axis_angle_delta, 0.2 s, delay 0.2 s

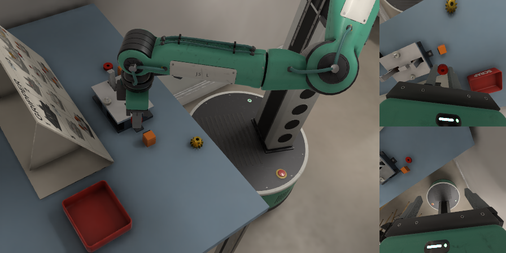R 495 -80 217, 0 0 -100, 0 -100 0, 110. L 573 347 111, 0 1 -100, 18 98 1, 26. Base. Camera 692 951 889, -24 -57 -79, -96 24 12

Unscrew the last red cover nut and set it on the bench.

right position: 0.0 0.0 0.0; rotation: 0.49 -0.87 0.00 0.1
left position: -2.0 3.9 -4.0; rotation: -0.01 0.00 -1.00 44.3; gripper: 0.0
base: 0.0 0.0 0.0
